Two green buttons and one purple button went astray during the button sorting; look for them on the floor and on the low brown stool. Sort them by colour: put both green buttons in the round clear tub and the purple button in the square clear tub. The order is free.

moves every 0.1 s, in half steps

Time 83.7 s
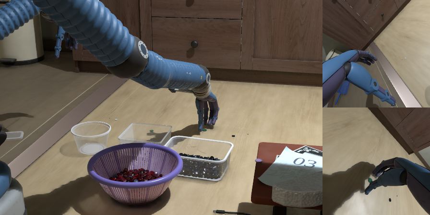C520 R536689711499600497544503590051t515514644i523579642m506580642r490581637e476589590 L412618721500600500472500404116t515527639i523389642m506389642r489388637e316606624

hold
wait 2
R498496498
hold
R498498498
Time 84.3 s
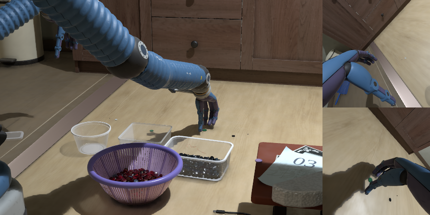C520 R536689711499600497544503590051t515514644i523579642m506580642r490581637e476589590 L412618721500600500472500404116t515527639i523389642m506389642r489388637e316606624

R498498500
R498500500
R498498500
R498498498
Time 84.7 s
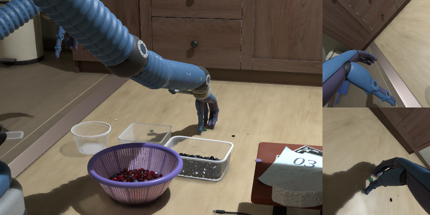C520 R536690711499600497544503590051t515514644i523579642m506580642r490581637e475588591 L412618721500600500472500404116t515527639i523389642m506389642r489388637e316606624

R498498498
R498498498
R498498500
R500498500
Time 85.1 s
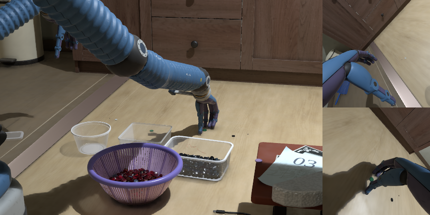C520 R536691711498600497544503590051t515514644i523579642m506580642r490581637e475588591 L412618721500600500472500404116t515527639i523389642m506389642r489388637e316606624

R500498500
R498498498
R498498498
R498500498i500501500
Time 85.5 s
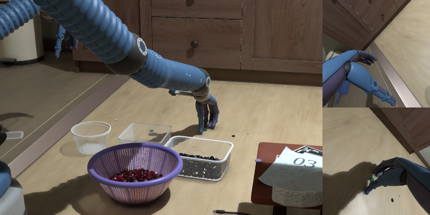C520 R536692711499600498544503590051t515514644i523579642m506580642r490581637e475587593 L412618721500600500472500404116t515527639i523389642m506389642r489388637e316606624

R498494498i501502500
R497494495i501503501
Ri501504501
hold
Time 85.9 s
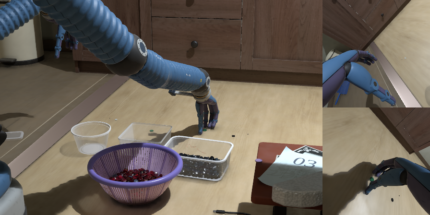C520 R536692711499600498544503590052t515513644i523581642m506580642r490581637e475588592 L412618721500600500472500404116t515527639i523389642m506389642r489388637e316606624

hold
Ri500502500
R495496493i499501500
R491496482
R487496471i499498500
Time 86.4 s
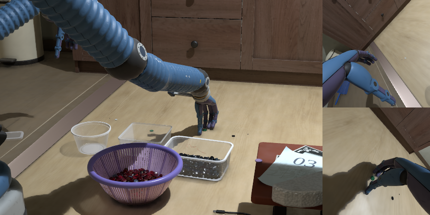C520 R535692710499600498544503590053t515513644i523582642m506580642r490581637e475590589 L412618721500600500472500404116t515527639i523389642m506389642r489388637e316606624

R484496468i500496500
R484496468i500494499
R486496469i501494499
R486496469
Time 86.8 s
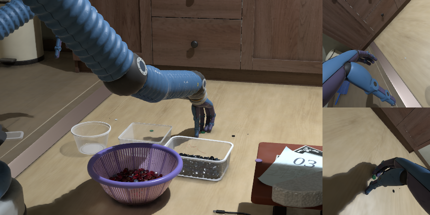C520 R532692703499600498544503590050t515513644i523576641m506580642r490581637e475597578 L412618721500600500472500404116t515527639i523389642m506389642r489388637e316606624

R485494471i501502501
R486496469i500504501
R485496471
R485496471i500502500
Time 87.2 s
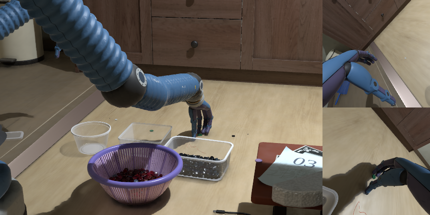C520 R528692697499600498544503590051t515514644i523579642m506580642r490581637e475601569 L412618721500600500472500404116t515527639i523389642m506389642r489388637e316606624

R485496473i499502500
R490496478
hold
Ri500499500
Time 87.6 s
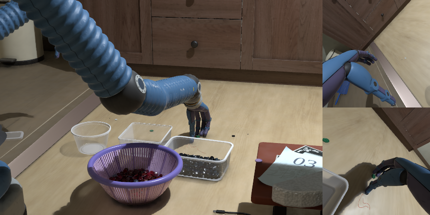C520 R527692693499600498544503590052t515514644i522581642m506580642r490581637e474604563 L412618721500600500472500404116t515527639i523389642m506389642r489388637e316606624

Ri501498500
Ri501497500
Ri501497499
hold
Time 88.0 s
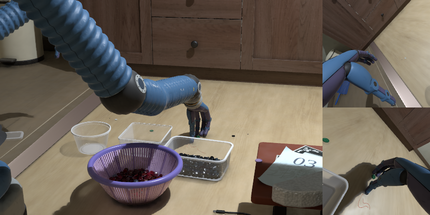C520 R527692693499600497544503590051t515514644i524578642m506580642r490581637e474604563 L412618721500600500472500404116t515527639i523389642m506389642r489388637e316606624

R500496502
Ri500502501
Ri499502501m500500501
hold
Ri499503500
Rt500492499i499504500
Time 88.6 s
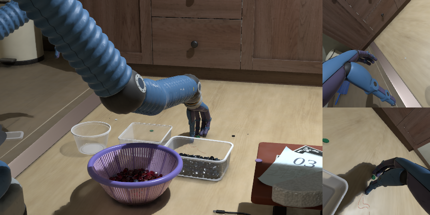C520 R527692693499600498544503590051t515513644i523580642m506580642r490581637e474604564 L412618721500600500472500404116t515527639i523389642m506389642r489388637e316606624

Rt500491499i500504500m500500499
Ri501502501
Ri501499501
Ri502497501
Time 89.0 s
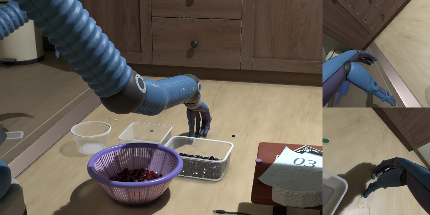C520 R527692693499600498544503590061t515505643i523582643m506580641r490581637e474604564 L412618721500600500472500404116t515527639i523389642m506389642r489388637e316606624

Rt500499500i502496500
Ri501495499m500500501
Ri499496498
Ri498498498
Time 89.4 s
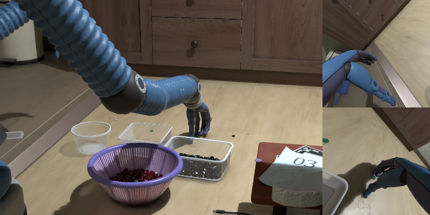C520 R527692693499600498544503590059t515504643i524577642m506580642r490581637e474604564 L412618721500600500472499404116t515527639i523389642m506389642r489388637e316606624

Ri498501500
Ri499503501
Ri500503501
hold
R500494500
R503482505
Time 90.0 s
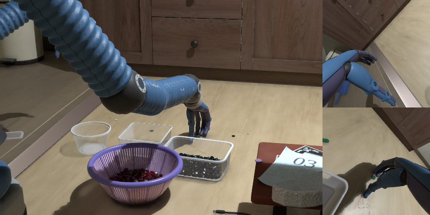C520 R527692693499600497544503590061t515504643i523580642m506580642r490581637e474604564 L412618721500600500472500404116t515527639i523389642m506389642r489388637e316606624

R505468513498500502500m501500500
R513468527489500506500
R519480538478500510500m500500499
R518492540475500511500m499500500
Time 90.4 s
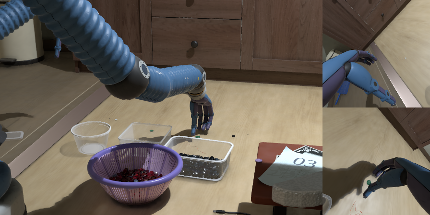C520 R530688699493599487543515589061t515504643i523580642m506580642r490581637e476598574 L412618721500600500472500404116t515527639i523389642m506389642r489388637e316606624

R515496536480500510500
R510496520487500505500 L498496500
R502494509
L498496500
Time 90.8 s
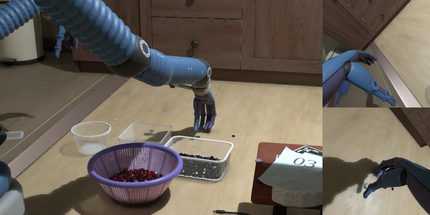C520 R531688702489597479543524587061t515504643i523580642m506580642r490581637e477588590 L412618721500600500472500404116t515527639i523389642m506389642r489388637e316606624

hold
R500492500
hold
R501492496
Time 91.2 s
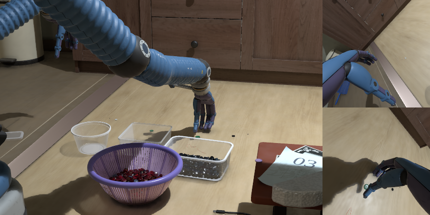C520 R531688703490597479543523587061t515504643i523580642m506580642r490581637e477588590 L412618721500600500472500404116t515527639i523389642m506389642r489388637e316606624

R501492496
hold
L498496500
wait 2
Ri501489501m500488500r500488500
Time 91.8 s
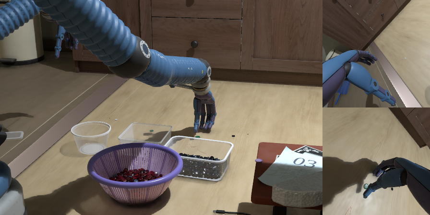C520 R532688702490597479543523587060t515504643i523579642m506579642r490580637e477588589 L412618721500600500472500404116t515527639i523389642m506389642r489388637e316606624

Ri504489501m501490501r498489501
Ri503487499m501489501r498484496
Ri500486498m500489499r499484495
Ri498487498m500488498r501484494
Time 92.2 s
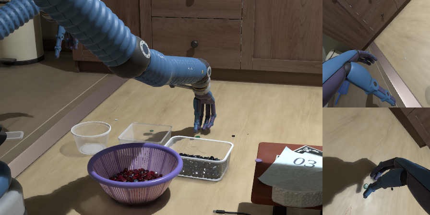C520 R532688702490597479543523587042t515504643i525560641m506562642r488558633e477588589 L412618721500600500472500404116t515527639i523389642m506389642r489388637e316606624

Ri498488498m499488498r501485493
Ri497488497m499488497r501486492
Ri497488496m499488497r501487491
Ri498491497m500491497r502488490
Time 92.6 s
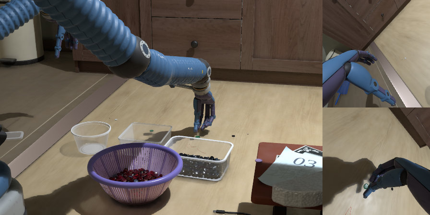C520 R532688702490597479543523587026t515504643i521544637m505547639r489539622e477588589 L412618721500600500472500404116t515527639i523389642m506389642r489388637e316606624

Rr502488490
Rr502489489
Rr502490489
Rr500493490
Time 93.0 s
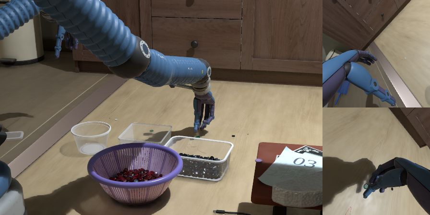C520 R532688702490597479543523587023t515504643i521541636m506544638r492525607e477588589 L412618721500600500472500404116t515527639i523389642m506389642r489388637e316606624

Rr500497492
Rr499499495
R498494500
hold
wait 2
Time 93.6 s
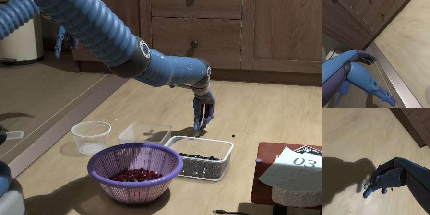C520 R531688703490597479543523587023t515504643i521541636m506544638r491523601e477588589 L412618721500600500472500404116t515527639i523389642m506389642r489388637e316606624

Rm500498498r499509512
hold
Rr500510511
Rr500506508
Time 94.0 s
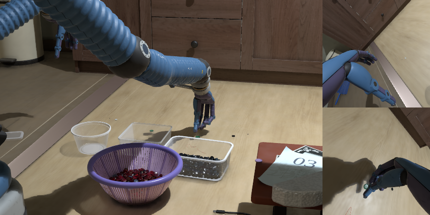C520 R531688703490597479543523587022t515504643i521541636m506542636r491532613e477588589 L412618721500600500472500404116t515527639i523389642m506389642r489388637e316606624

Rr499503506
Rr499502505
Rr500502505
Rr500502505
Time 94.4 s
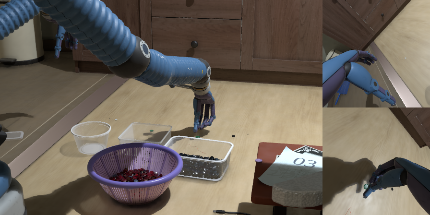C520 R531688703490597479543523587022t515504643i521541636m506542636r490537623e477588589 L412618721500600500472500404116t515527639i523389642m506389642r489388637e316606624

Rr500502505
Rr500503505
Rr500503505
hold
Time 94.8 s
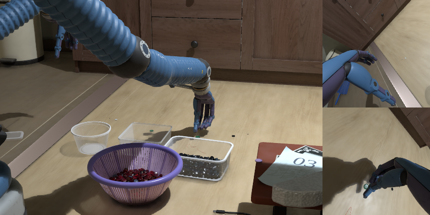C520 R531688703490597479543523587022t515504643i521541636m506542636r490541630e477588589 L412618721500600500472500404116t515527639i523389642m506389642r489388637e316606624

R498498500r500501502
R498508500498500502500
R498518500
R498518502498500502500
